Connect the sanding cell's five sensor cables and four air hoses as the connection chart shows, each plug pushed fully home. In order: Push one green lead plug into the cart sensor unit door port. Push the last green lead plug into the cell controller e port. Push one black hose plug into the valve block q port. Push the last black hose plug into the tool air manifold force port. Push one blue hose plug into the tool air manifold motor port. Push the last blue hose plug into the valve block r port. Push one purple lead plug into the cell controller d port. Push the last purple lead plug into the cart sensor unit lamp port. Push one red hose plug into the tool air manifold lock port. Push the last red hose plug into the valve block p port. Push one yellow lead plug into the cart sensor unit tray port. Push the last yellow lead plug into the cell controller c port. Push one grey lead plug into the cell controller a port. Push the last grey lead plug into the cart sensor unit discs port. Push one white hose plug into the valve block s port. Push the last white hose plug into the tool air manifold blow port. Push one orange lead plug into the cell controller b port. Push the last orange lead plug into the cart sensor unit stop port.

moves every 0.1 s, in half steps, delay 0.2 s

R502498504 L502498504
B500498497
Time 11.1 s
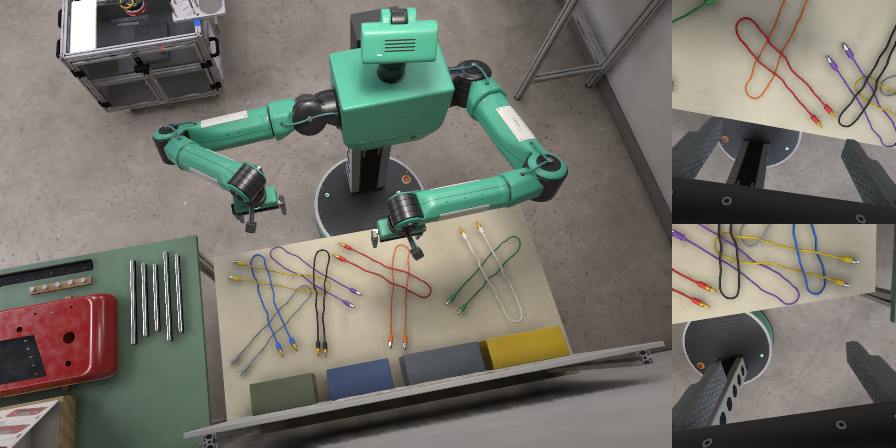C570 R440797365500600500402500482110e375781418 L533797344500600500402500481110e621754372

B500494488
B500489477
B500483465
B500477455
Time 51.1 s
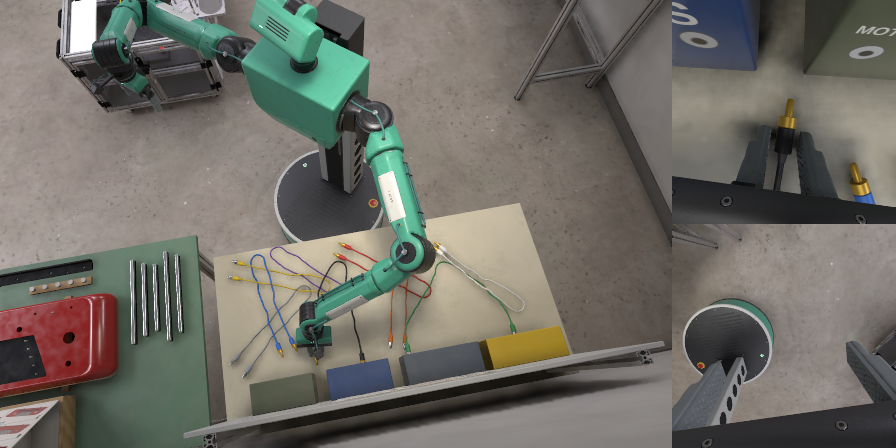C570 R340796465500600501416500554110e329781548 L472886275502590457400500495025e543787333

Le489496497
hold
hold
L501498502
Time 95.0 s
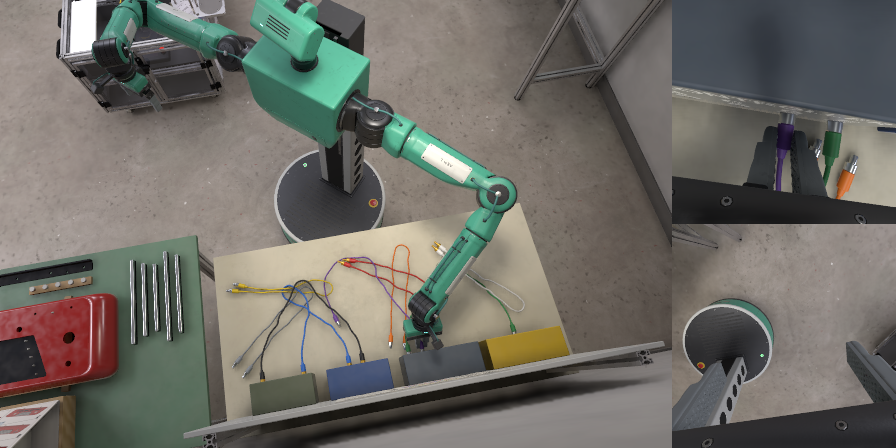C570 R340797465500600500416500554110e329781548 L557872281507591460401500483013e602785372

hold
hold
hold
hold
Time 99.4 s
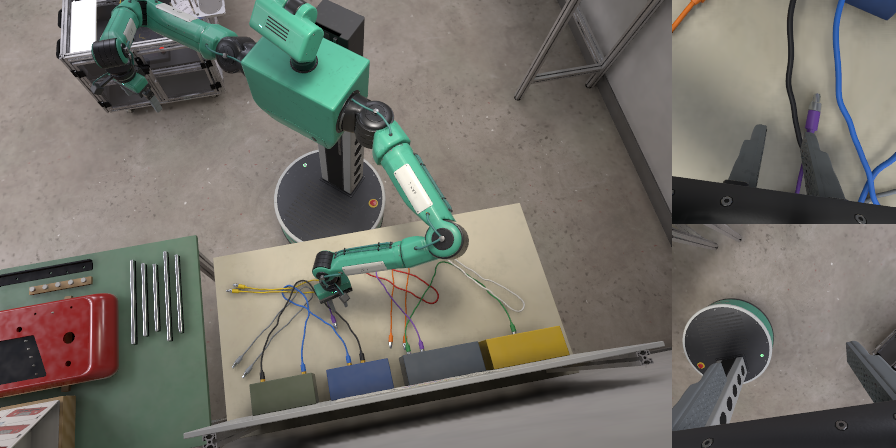C570 R340797465500600501416500554110e329781548 L492874312518589458408501462032e565783340

hold
hold
hold
L503502510507500505497
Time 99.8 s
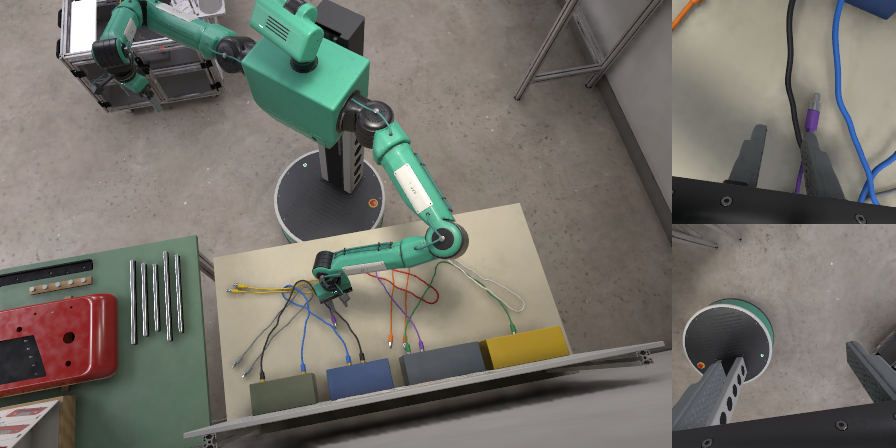C570 R340797465500600501416500554110e329781548 L492874312518589458407500462032e566783340

L505508518516502509500
L507512521525504512497
L507514521526506511500
L505526518518504508500e506502503
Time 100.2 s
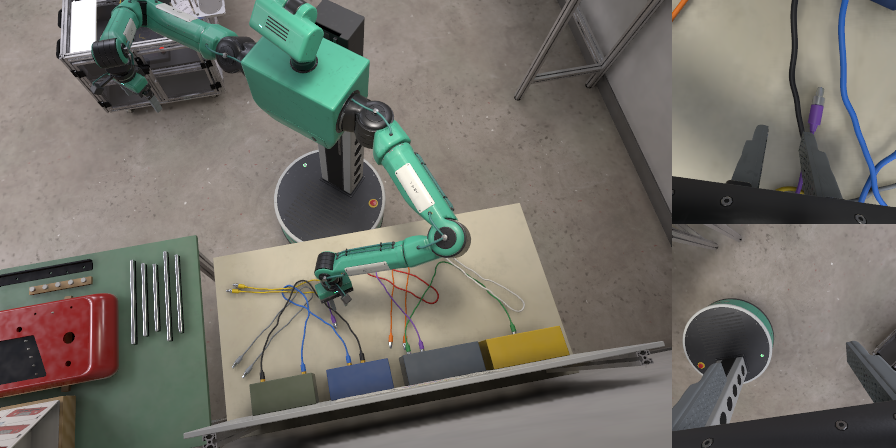C570 R340797465500600501416500554110e329781548 L493875314513593466407500463026e569783343

L501534511509502504500
L487528498
L477518487
L469508481
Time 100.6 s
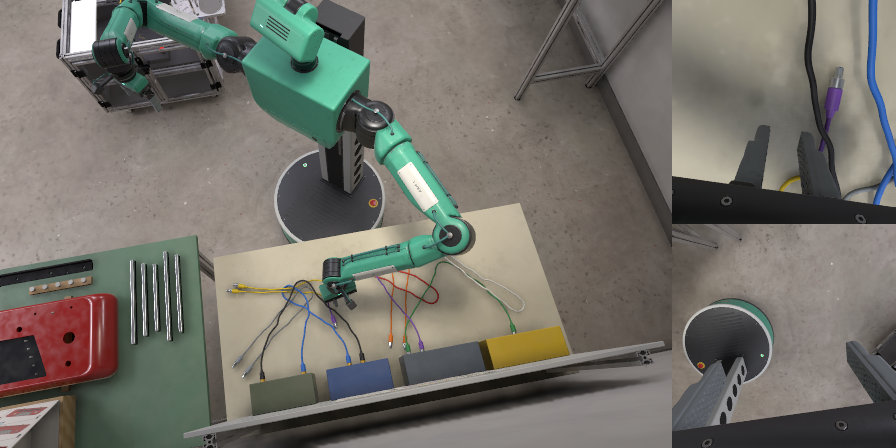C570 R340797465500600501416500554110e329781548 L493881317508597477406500465026e569784342

L466502480
L474504478
L484508475
L496510472
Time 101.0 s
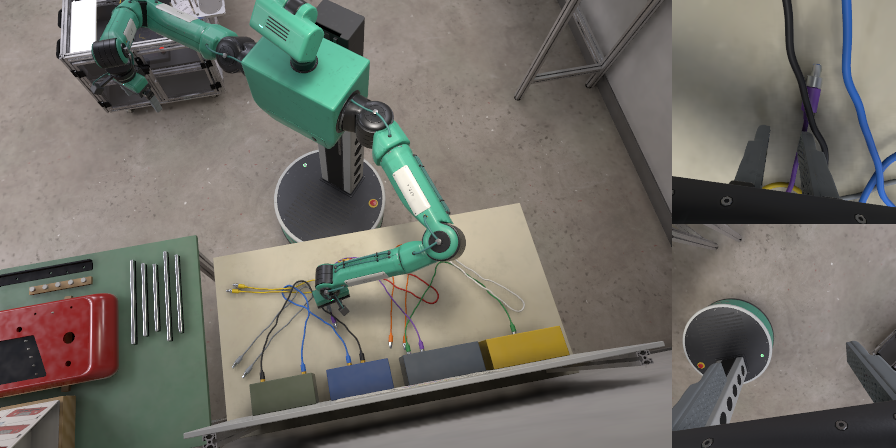C570 R340797465500600501416500554110e329781548 L486883313508597477406500465026e562786339

L508508473
L513504474e497498499
Re498502496 L513502477e497494499
L508500486
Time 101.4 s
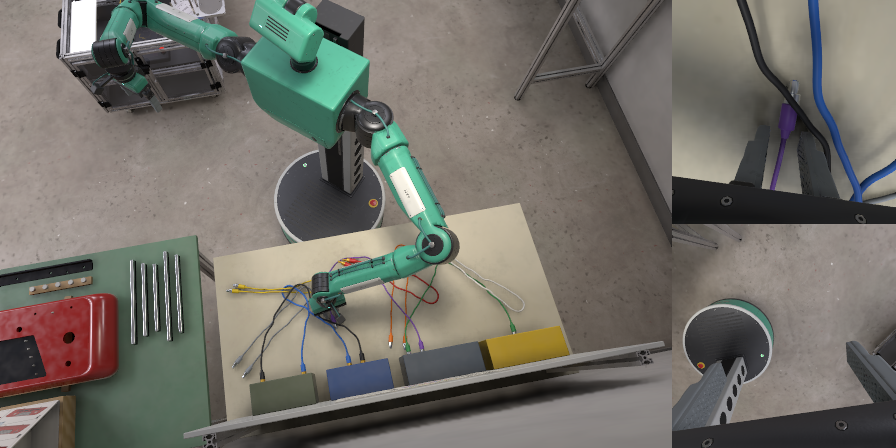C570 R340797465500600501416500554110e329780548 L486886307508597477406500465026e560786338

L505500493
hold
hold
L503498501
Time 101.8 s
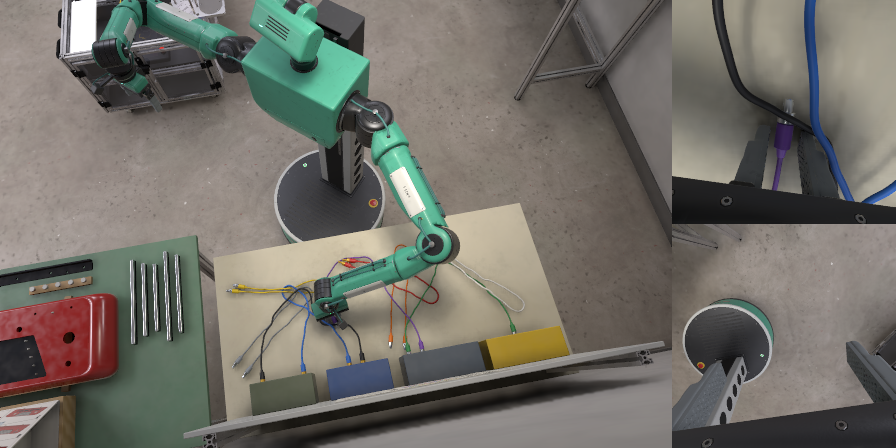C570 R340797465500600501416500554110e329781548 L487886303508597477406500465026e560786338

hold
hold
hold
L501498502500500500474
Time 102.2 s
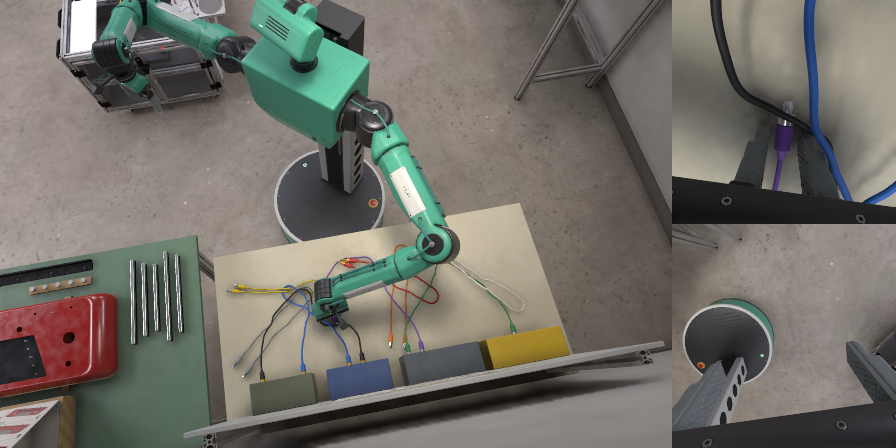C570 R340797465500600501416500554110e329781548 L487886303508597477406500465026e560786338

hold
hold
hold
L506498506
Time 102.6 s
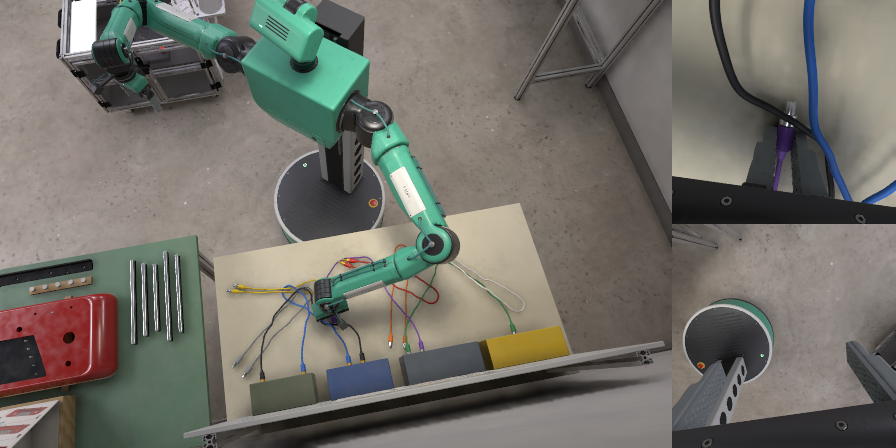C570 R340797465500600501416500554110e329781548 L487886304508597477406500465014e560786338

L512498514
L525496525
L536494537
L541492546
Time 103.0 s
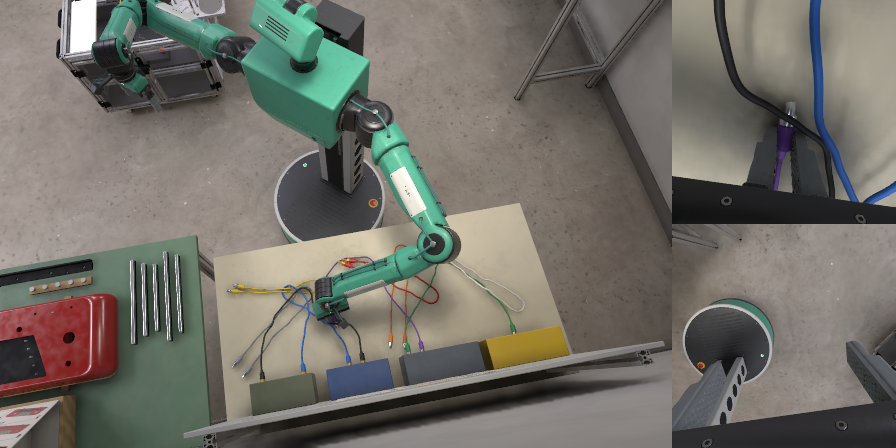C570 R340797465500600501416500554110e329780548 L489886305508597477406500465013e563786339

L546490550
L545472544
L542446534e555480534
L540426526500502500500e558478539
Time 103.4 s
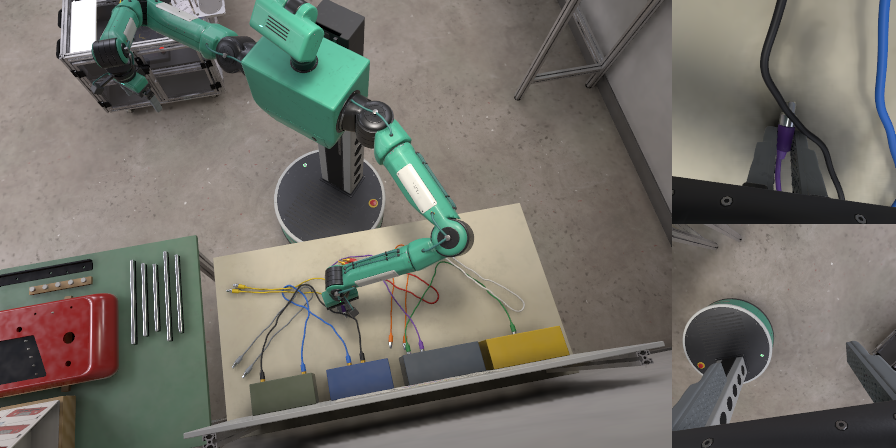C570 R340797465500600501416500554110e329781548 L498884315508597477406500465013e575785346

L538414520e556482547
L538412515500504500500e554486548
L538412515
L547418515501504497500
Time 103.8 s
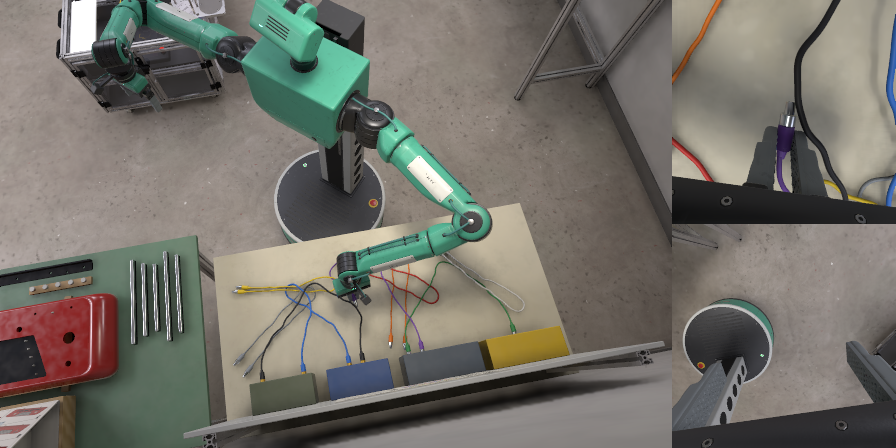C570 R340797465500600501416500554110e329781548 L506867320507597477406499467013e588781356

L560426510501504497500
L575442500500504500500
L589462492500504500500
L600482486499504498500
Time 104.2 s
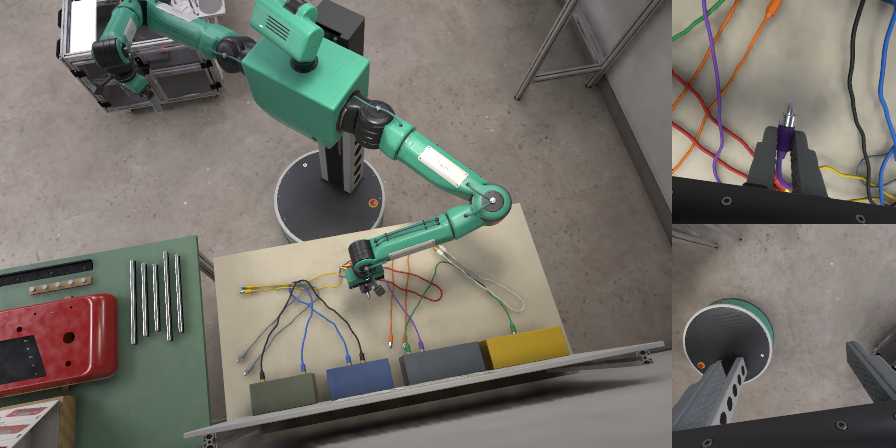C570 R340797465500600501416500554110e329781548 L517850323507597477405499470013e601783371

L601500481499504498500
L602510478499504498500e535526572
L602512478499504498500e527528565
L602510478500504500500e521524559
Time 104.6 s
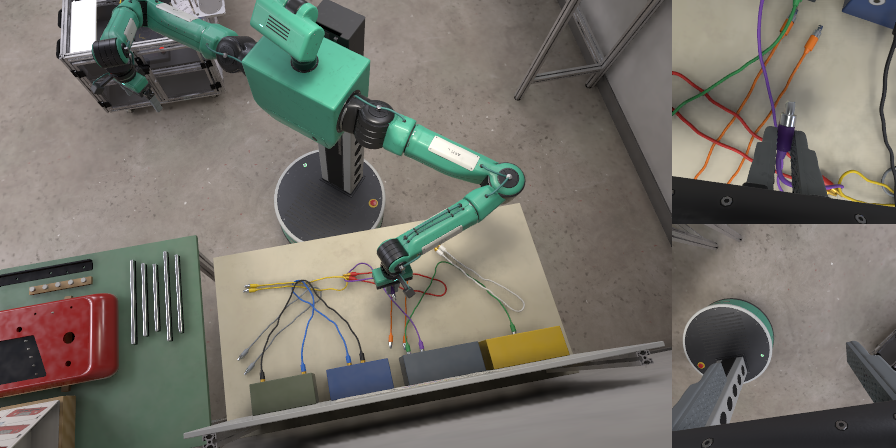C570 R340796465500600501416500554110e329782548 L539848319506597476404499473013e612788388

L605512479500504500500e519514556
L602512478499504498500e514512547
L602510478499504498500e511512540
L600510479499504498500e509510534
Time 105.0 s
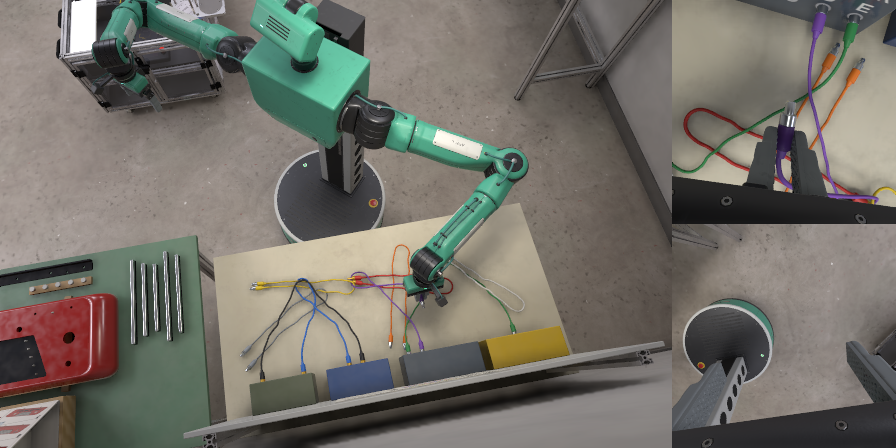C570 R340797465500600501416500554110e329781548 L562851313505597477403499476013e616793401

Re499504498 L600514479499504498500e506508527
L597516476499504498500e504506520
L590520478498504501500
L581528478500504500500
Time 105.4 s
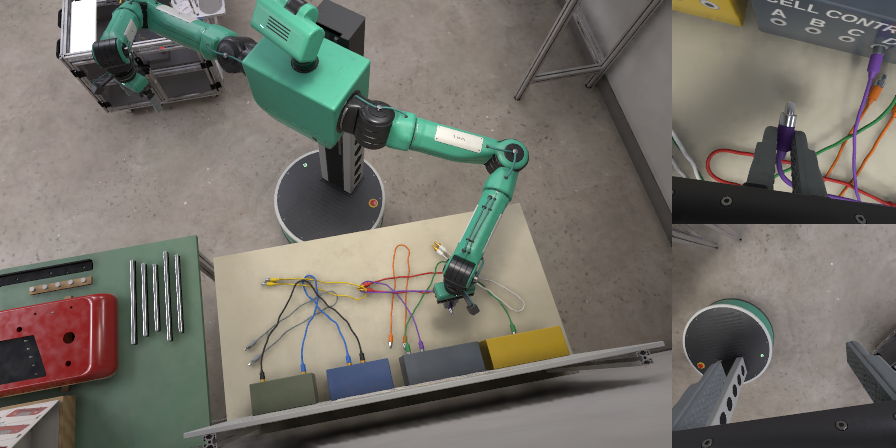C570 R340796465500600501416500555110e329781548 L583854308505597476402500480013e617795406

L572534477
L562540475499502498500e496502484
L555542476e495504482
L544540476e493500474
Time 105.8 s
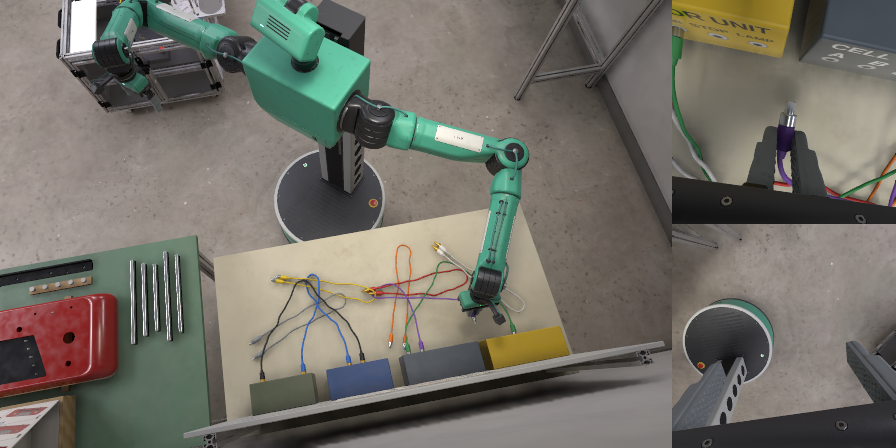C570 R340797465500600501416500554110e329782548 L601861302504597476402500482013e617794405

L530538476
L516532480
L507520487
L502508495
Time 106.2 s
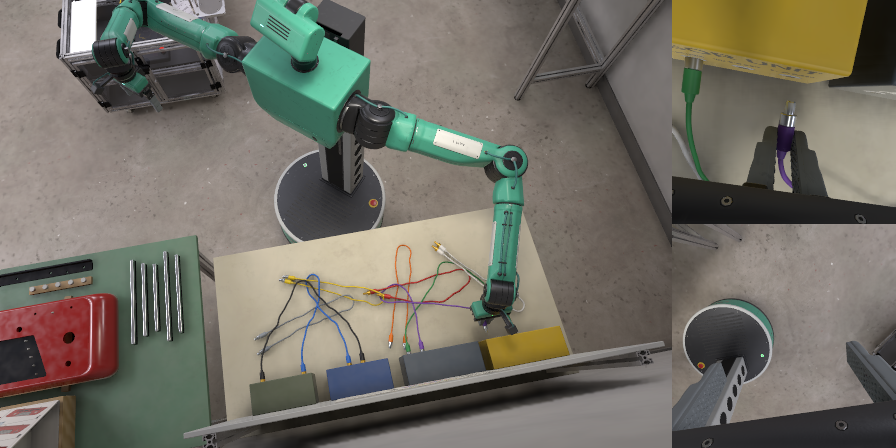C570 R340796465500600501416500554110e329781548 L609871297504597476402500482013e615794398

hold
hold
hold
hold
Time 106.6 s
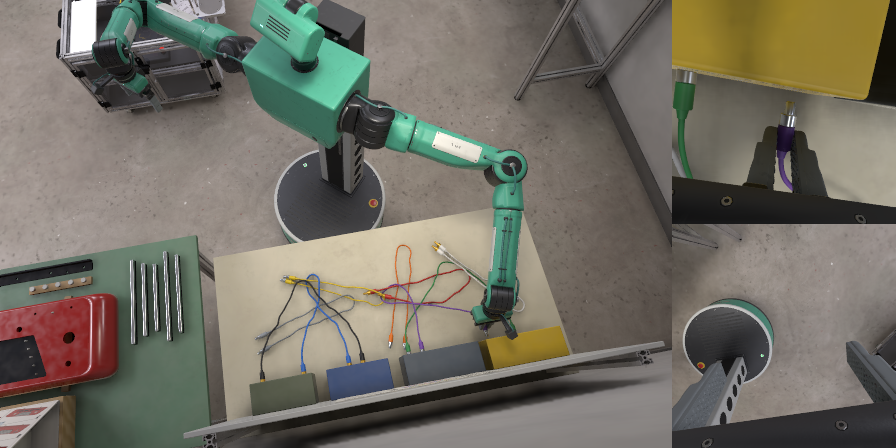C570 R340796465500600501416500554110e329781548 L609873295504597476402500482013e615793397

hold
hold
hold
hold
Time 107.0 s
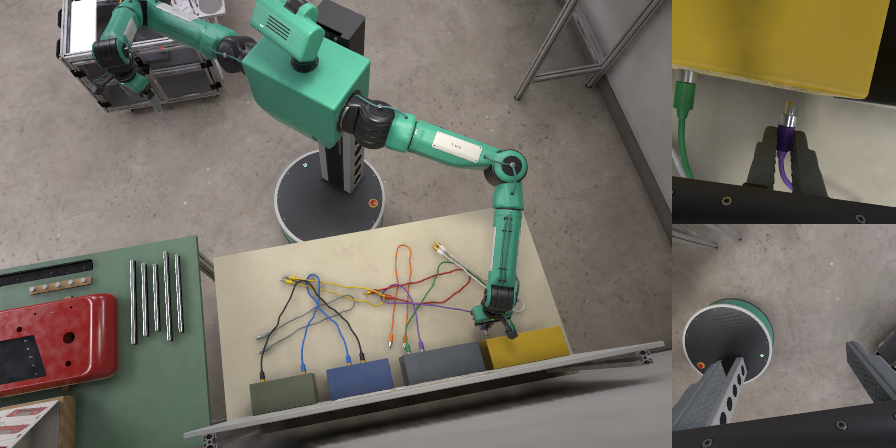C570 R340797465500600501416500554110e329781548 L609873295504597476402500482013e615793397

hold
hold
hold
hold
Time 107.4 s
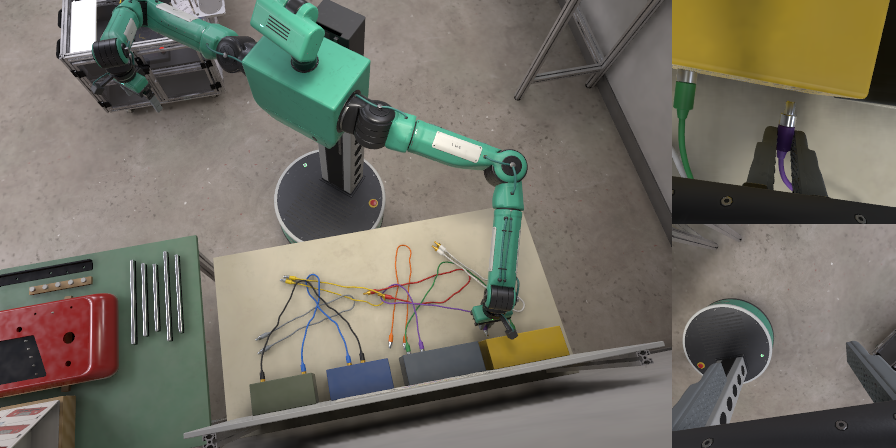C570 R340796465500600501416500554110e329781548 L609873295504597476402500482013e615793397

hold
hold
hold
hold
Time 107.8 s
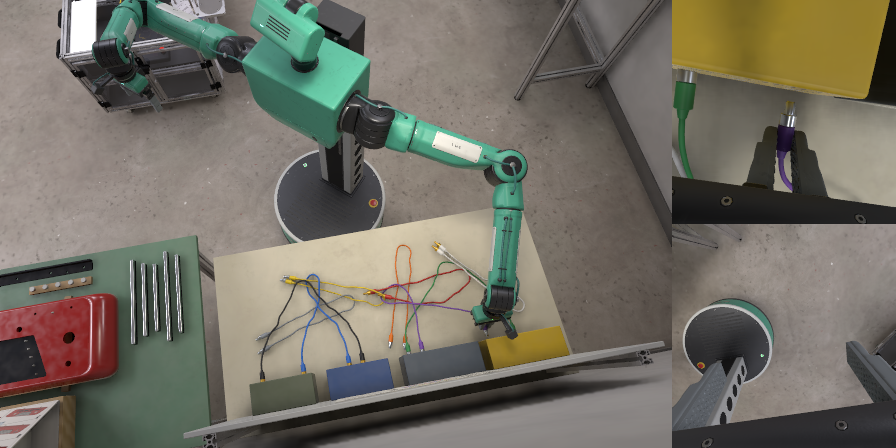C570 R340796465500600501416500554110e329781548 L609873295504597476402500482013e615793397

hold
hold
hold
hold
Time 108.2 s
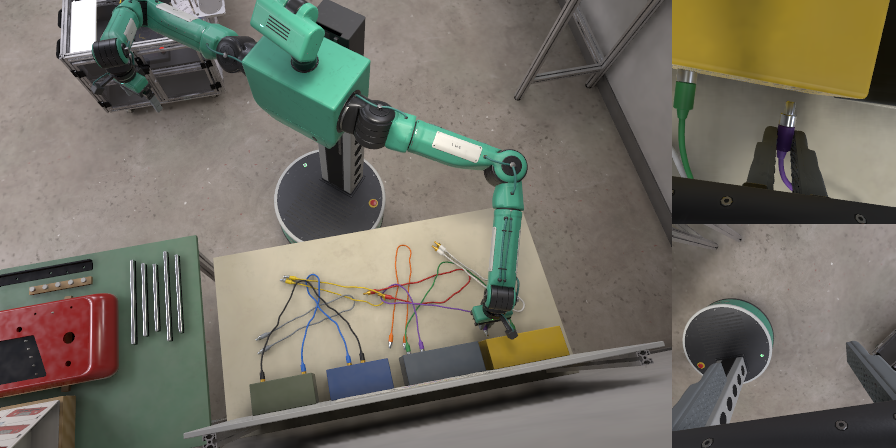C570 R340797465500600501416500554110e329781548 L609873295504597476402500482013e615793397

hold
hold
L500498500
L502498495
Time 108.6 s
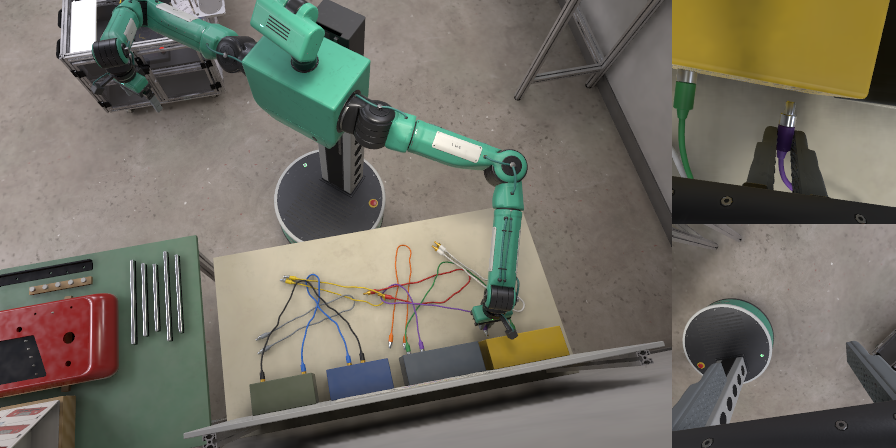C570 R340797465500600501416500554110e329781548 L609873295504597476402500482013e615793397

L502498492502500499500
L502498495
L501498497
L503498496
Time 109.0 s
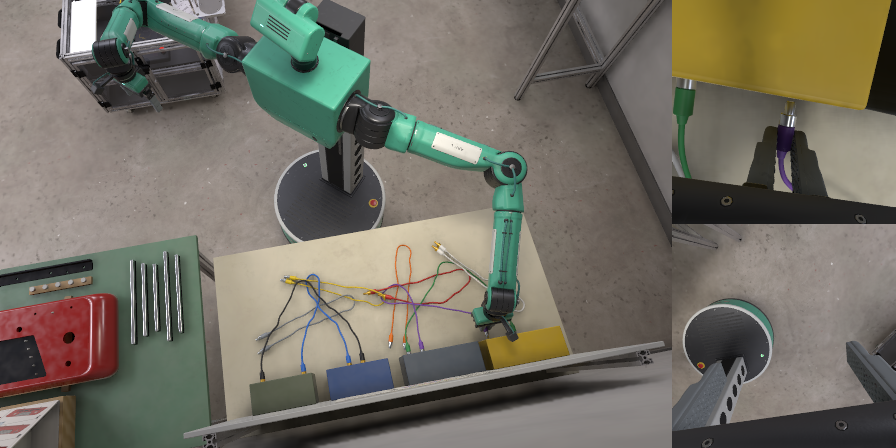C570 R340797465500600501416500554110e329781548 L610873294504597477402500482013e614793395

L503496494
L502496492
L501498490
L502498487
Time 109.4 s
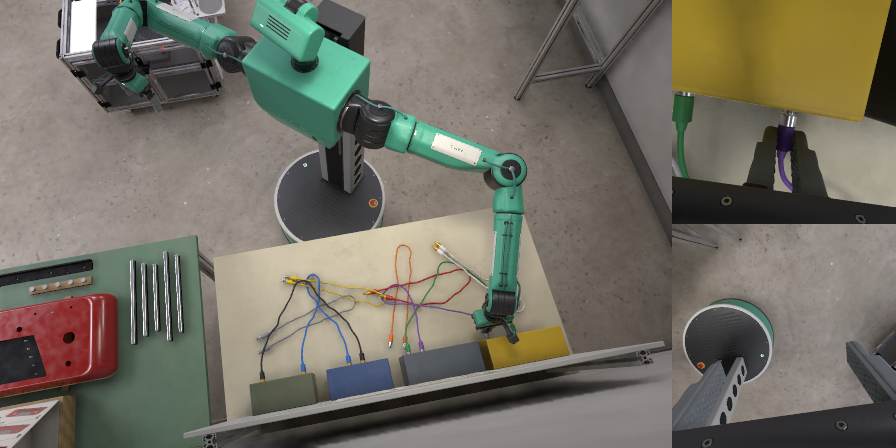C570 R340797465500600501416500554110e329781548 L610873292504597477402500482013e613792393

L504498486
L503498485
L506498481
L505498479
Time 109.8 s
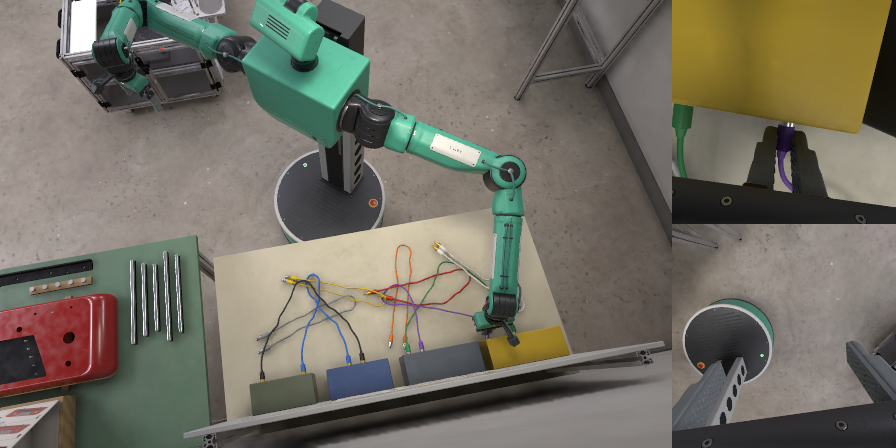C570 R340797465500600500416500554110e329781548 L610873291504598478402500482013e612791391

hold
L504498486
hold
hold
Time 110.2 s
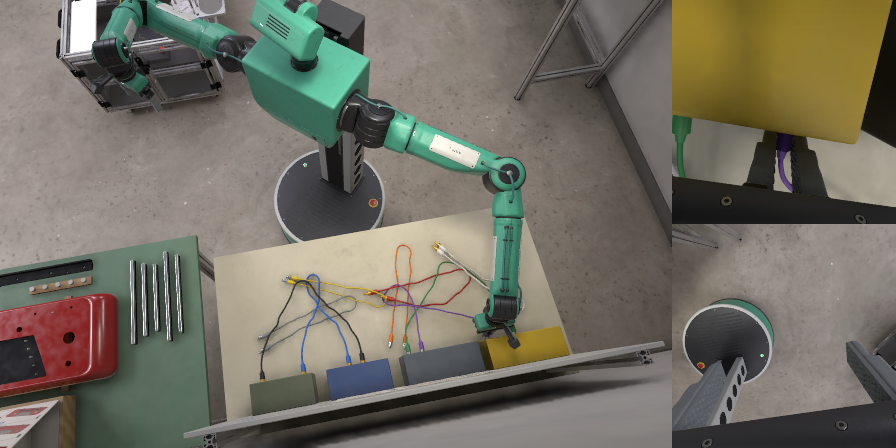C570 R340797465500600500416500554110e329781548 L610873290504598479402500482013e612791389

hold
hold
hold
hold
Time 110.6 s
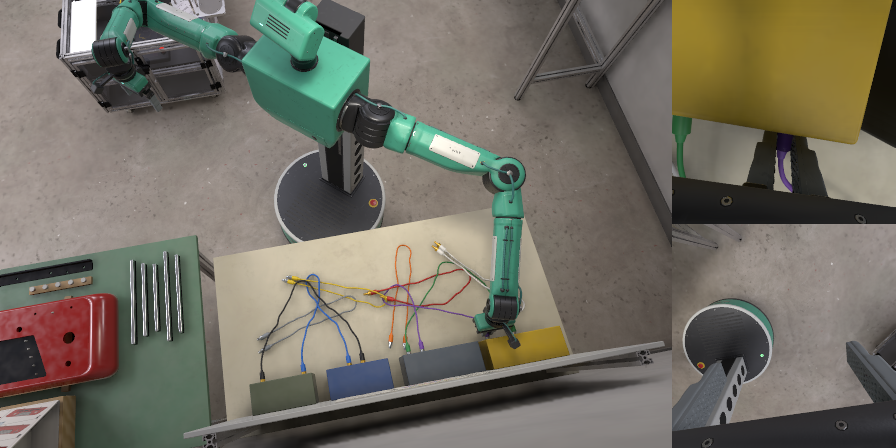C570 R340797465500600500416500554110e329781548 L610873290504598479402500482013e612791389

hold
hold
hold
hold
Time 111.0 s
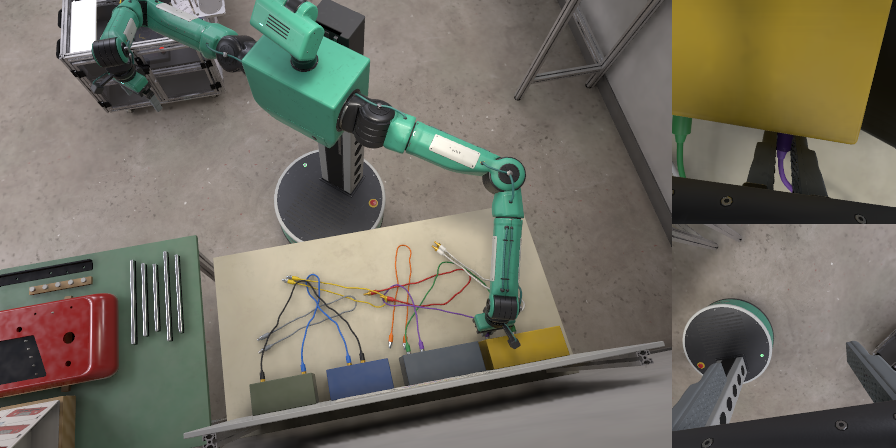C570 R340797465500600500416500554110e329781548 L610873290504598479402500482013e612791389

hold
hold
hold
hold
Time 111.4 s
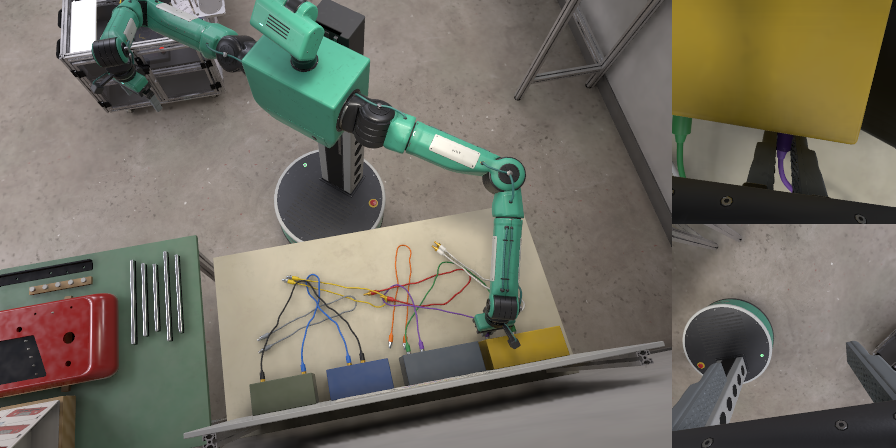C570 R340797465500600500416500554110e329781548 L610873290504598479402500482013e612791389

hold
hold
hold
hold
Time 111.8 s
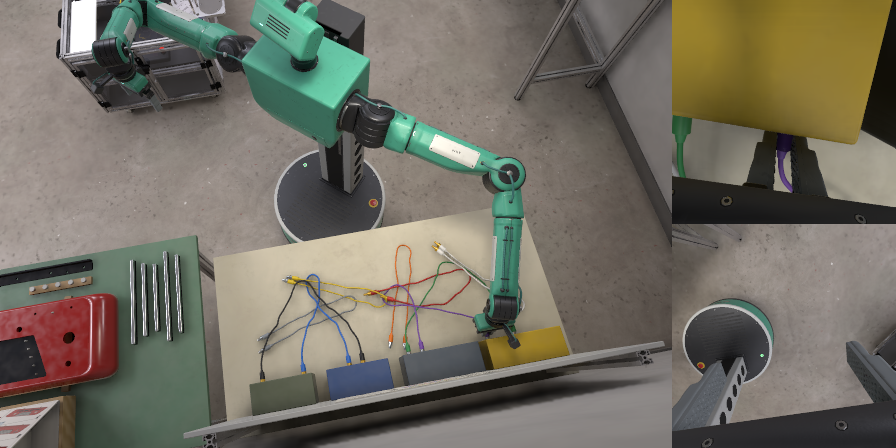C570 R340797465500600500416500554110e329781548 L610873290504598479402500482013e612791389

hold
hold
L502498492
L502498499495500498513
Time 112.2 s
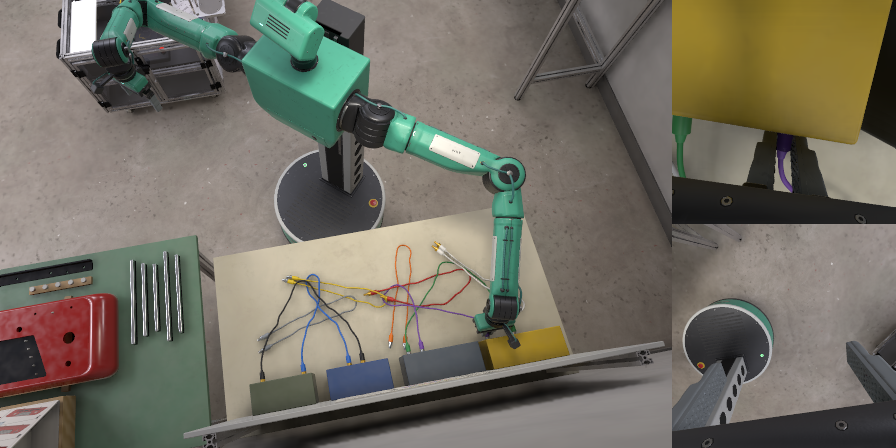C570 R340797465500600500416500554110e329781548 L610873290504598479402500482013e612791389

L500496500
hold
hold
L500496504498500501500
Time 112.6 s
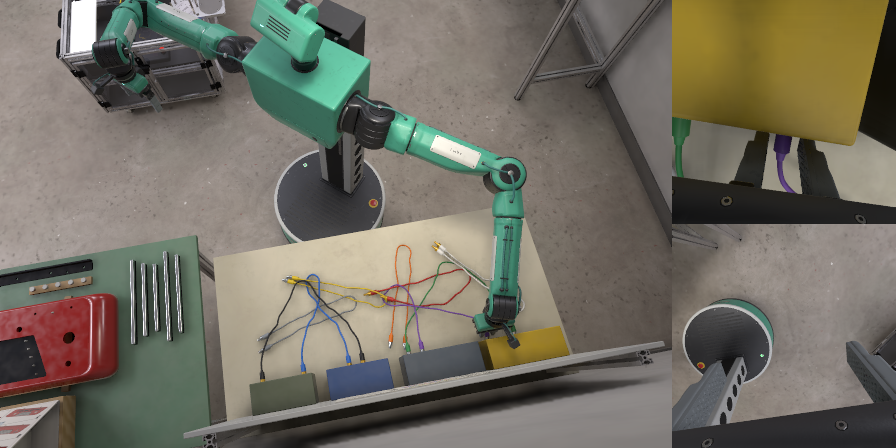C570 R340796464500600501416500555110e329781548 L610873289505597477402501482026e612791390

L499486507
L496474514
L483458528500502500500e512512534
L466446542500506500500e515518549
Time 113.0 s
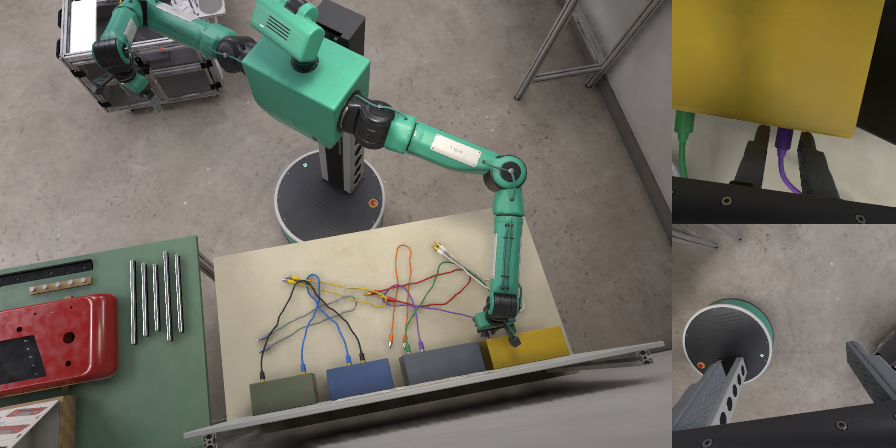C570 R340796465500600501416500554110e329781548 L610870291504597476402500482026e613792393

L436450554502522499500e515516551
L411462558503538501503e511510540
L392476553503550501500e506502524
L381486545504556500504e502498508
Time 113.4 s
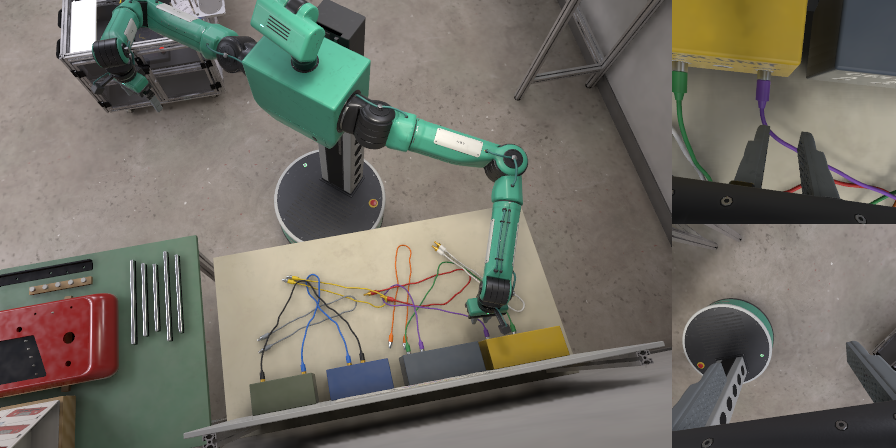C570 R340796465500600501416500554110e329782548 L597860301501597477400500498028e617795404

L374494537504556500500e497494486
L373498531504556500500e494490473
L372500529504558500500e490486457
Re500502500 L372498529504558500504e485482449
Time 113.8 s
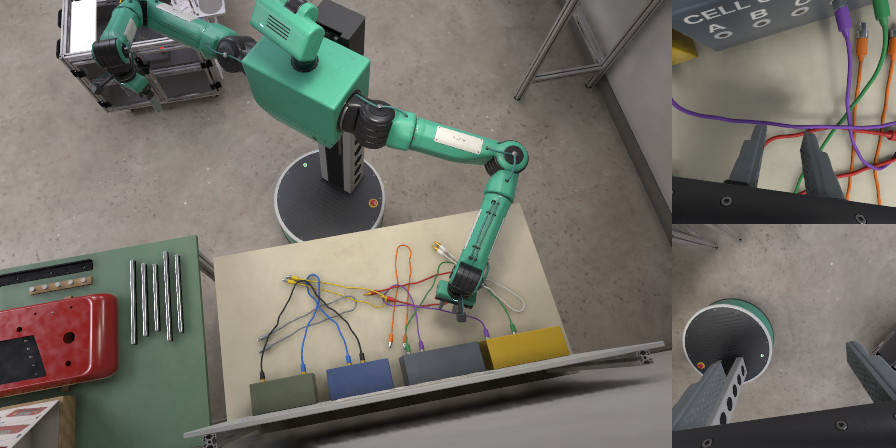C570 R340797465500600501416500554110e329781548 L571859310493598481408501539032e616794402

L375498530504556498500e482480442
L374498528504556498500e477478433
Re501498502 L373500531504558498500
L374498528502556499504
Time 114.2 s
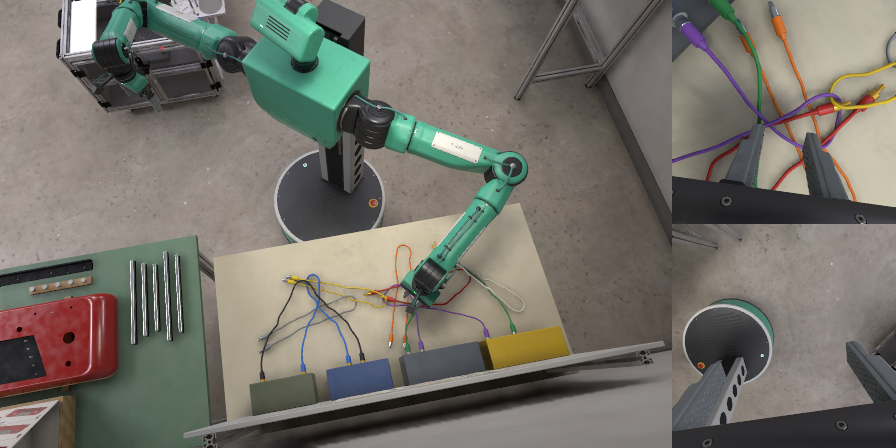C570 R340797465500600501416500554110e329782547 L543859316487598488433500574036e612790389

L378500528502554499500
L378502528502554499500
L386512529501554497500
L395524528501550497504e426474415
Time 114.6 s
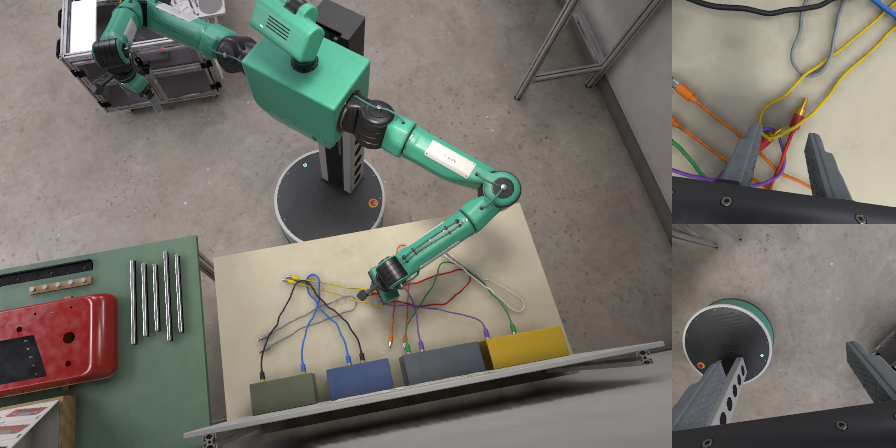C570 R340797465500600501416500554110e329781548 L515859322486599495470500595040e601783370

L408536528501546497500
L420544524499542498500
L430552523500534500500
L438554520500526500500
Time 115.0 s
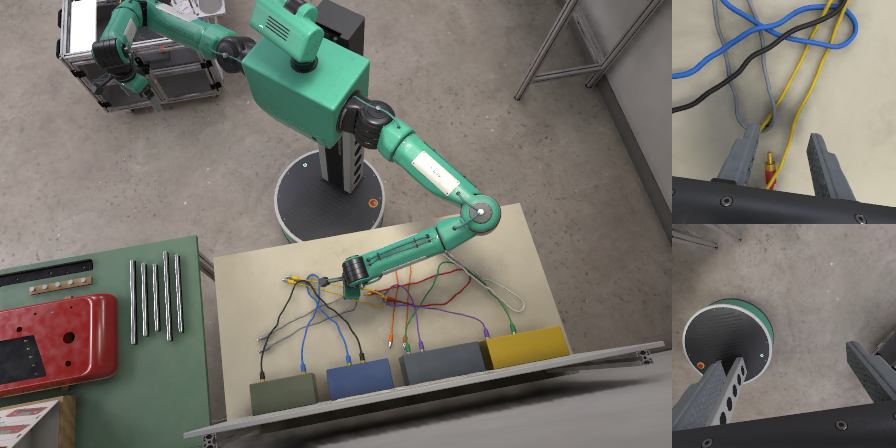C570 R340797465500600501416500554110e329781548 L494867328488599501506500600044e584779353

L454556516500514500500
L470556512e451510470
L483552507
L492544502
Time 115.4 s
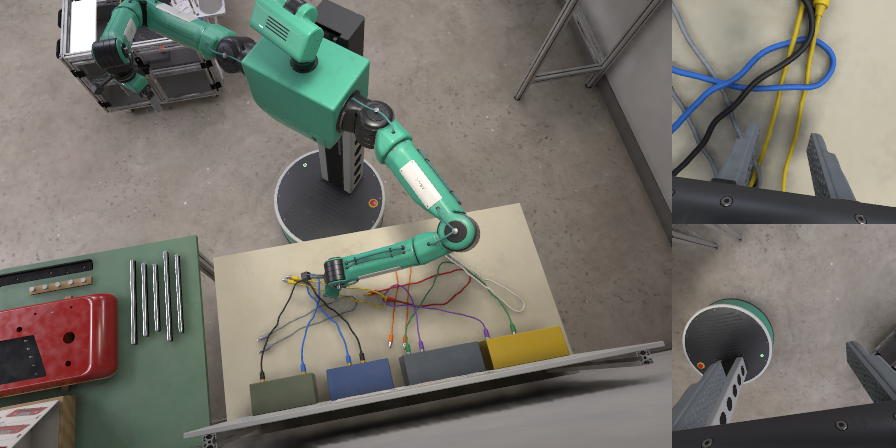C570 R340797465500600501416500554110e329781548 L483880331489599503518499598044e571782343

L499528503
L501510502498500501460
L501502502500500500460
L501500502500500500460
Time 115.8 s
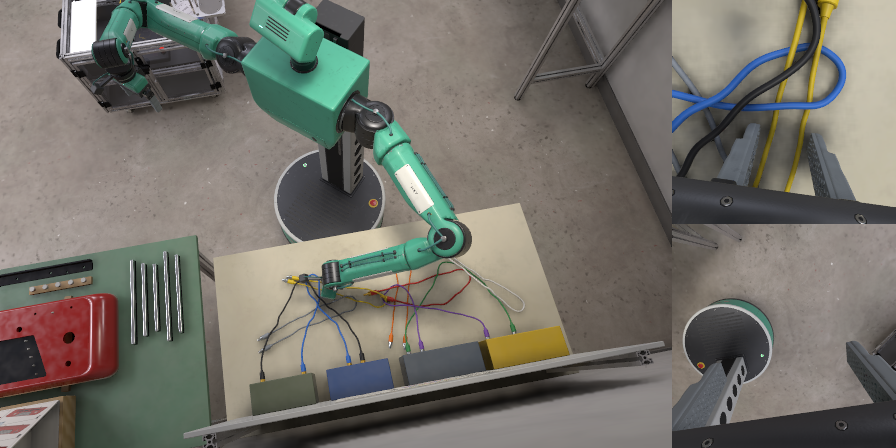C570 R340797465500600501416500554110e329782548 L482887331488599502518500598040e568784342

hold
hold
hold
L504500503
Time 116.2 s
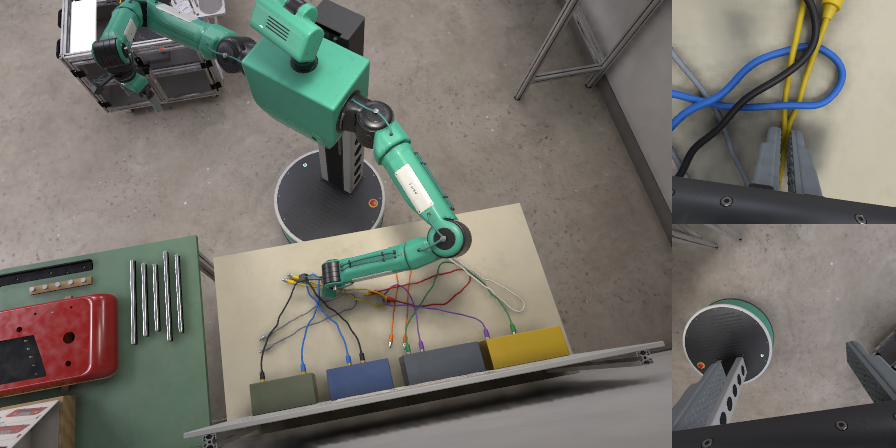C570 R340797465500600501416500554110e329782548 L482887332488599502518500598008e567784341

L510500510500498500500
L523500521500494500500
L538500536501484497500e539518524
L550498545501476493500
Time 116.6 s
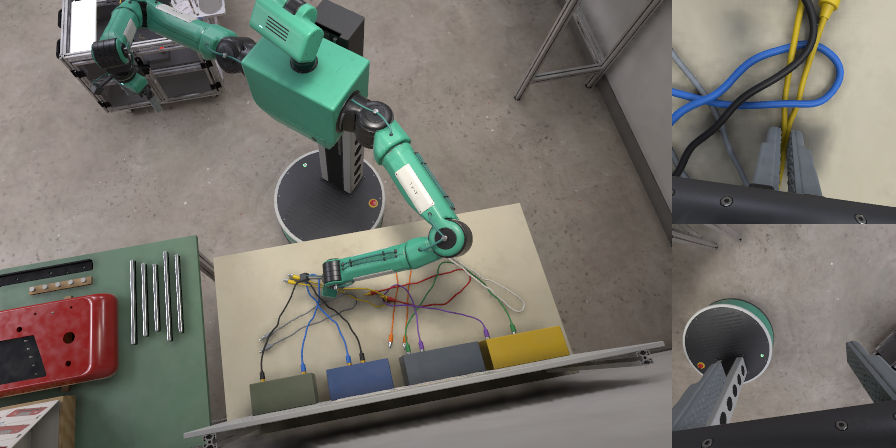C570 R340797465500600501416500554110e329782548 L484887333488599502516500599007e570784343

L553498546501472493500
L548498546501470493500
L548500546501470493500
L548500546501470493500
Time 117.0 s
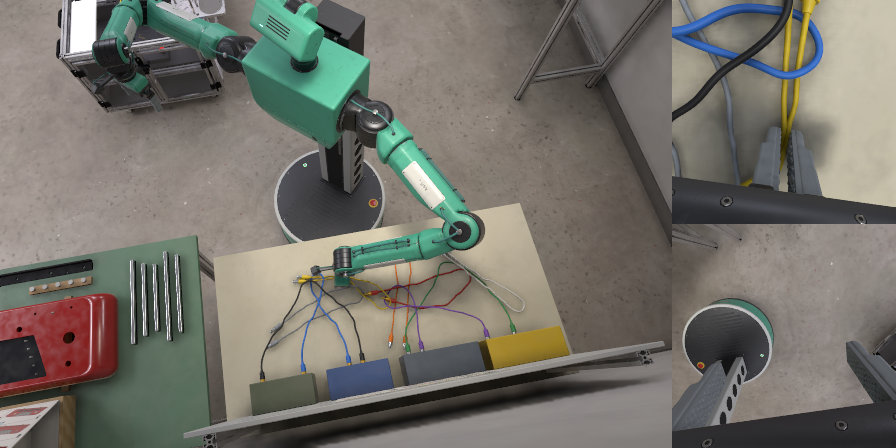C570 R340797465500600501416500554110e329780548 L495886343492600500495500600008e580787349

L551498547502470495500
L549498548502470495500
L549500548503468494500
L548500549503468494500
